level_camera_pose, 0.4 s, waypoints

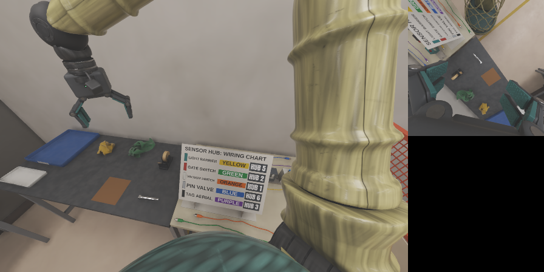R -306 247 373, 0 100 0, -91 0 -42, 112. Base. Camera 1680, 0 65 76, 100 0 0
R423562343500600500409500458112 B500500500

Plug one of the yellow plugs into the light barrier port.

R454574360502600494411499455112
